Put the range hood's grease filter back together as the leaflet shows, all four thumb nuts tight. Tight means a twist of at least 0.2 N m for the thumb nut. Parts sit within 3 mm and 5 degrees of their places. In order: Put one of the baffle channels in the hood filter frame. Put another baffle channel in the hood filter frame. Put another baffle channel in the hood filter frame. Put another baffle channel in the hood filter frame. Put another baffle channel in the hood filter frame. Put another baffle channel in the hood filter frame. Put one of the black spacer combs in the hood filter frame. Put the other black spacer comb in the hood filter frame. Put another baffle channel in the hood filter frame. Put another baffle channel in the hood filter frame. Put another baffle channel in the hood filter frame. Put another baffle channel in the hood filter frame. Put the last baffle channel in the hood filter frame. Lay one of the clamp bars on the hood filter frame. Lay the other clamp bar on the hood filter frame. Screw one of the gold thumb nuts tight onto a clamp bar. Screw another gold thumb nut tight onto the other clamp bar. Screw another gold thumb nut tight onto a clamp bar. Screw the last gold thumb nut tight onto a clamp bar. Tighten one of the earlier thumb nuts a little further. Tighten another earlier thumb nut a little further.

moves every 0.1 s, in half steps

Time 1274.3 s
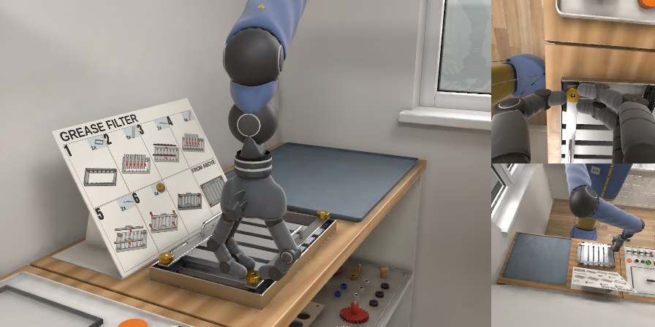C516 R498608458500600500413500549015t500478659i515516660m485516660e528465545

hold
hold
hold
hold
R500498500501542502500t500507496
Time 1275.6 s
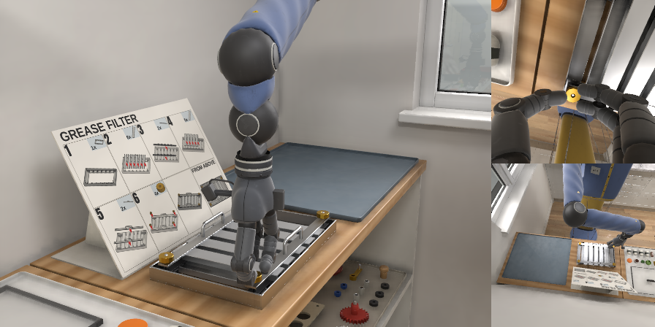C516 R498608458500600500529500596015t500479659i515516661m485516660e530484553

R500496500500596500500
R502496499500594500500
R502498499501594502500
R502496499501596502500
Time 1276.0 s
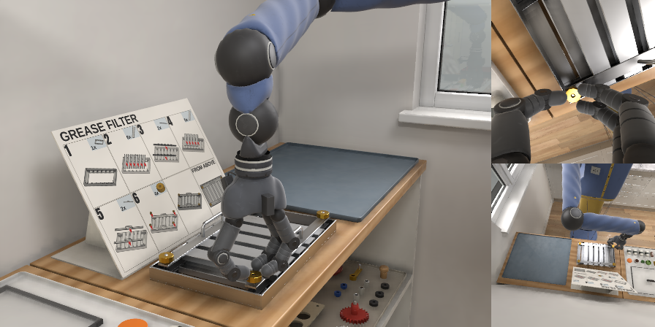C516 R498608458500600500586500552015t500479659i515516661m485516660e532492555

R502496499500596500500
R500496500500594500500
R499496498500592500500e505522504
R501496497500592500500e498486501
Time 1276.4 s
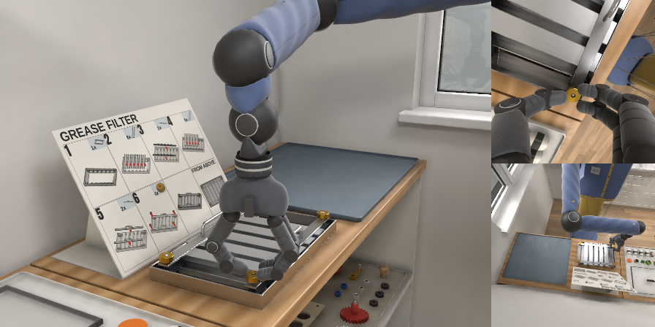C516 R498608458500600500596500473015t500479659i515516661m485517660e533499556

R501496497500590500500e497484499
R501496497500586500500
R501496497500586500500e505512507
R501496497500588500500e498486501
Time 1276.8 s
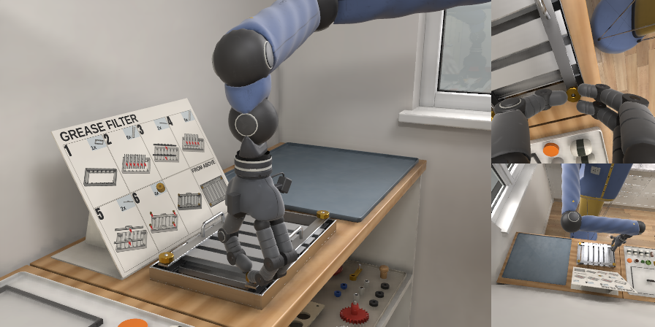C516 R498608458500600500558500419015t500479659i515517661m485517660e533498556

R501496497500590500500e499488503
R501496497500594500500
R499496498500592500500e504520502
R499496498500588500500e498486501
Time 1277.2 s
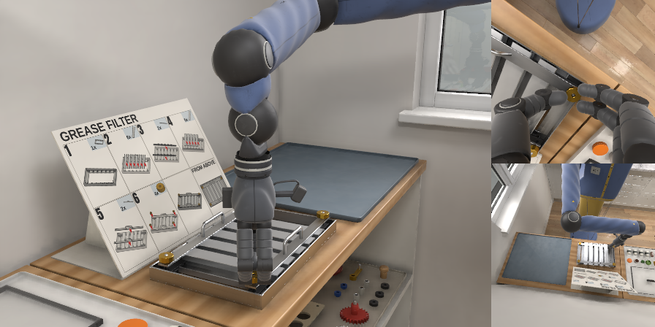C516 R498608458500600500492500400015t500479659i515517661m485517660e533499556

R499496498501588502500
R499496498501586502500e503514501
R501496497498586501500e501502502
R499496498498588501500e497484499
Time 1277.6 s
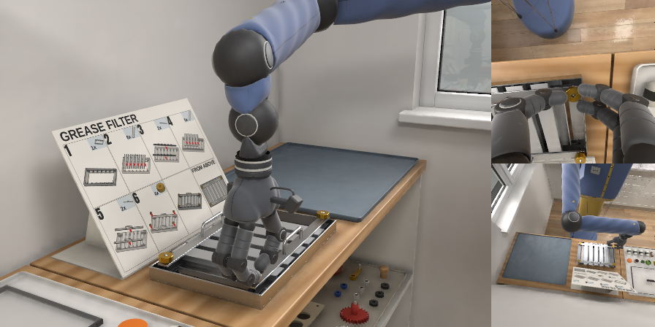C516 R498608458500600500438500421015t500479659i515517661m485517660e533498556

R499496498500588500500
R499496498500588500500e504518502
R499496498498590501500
R499496498498584501500
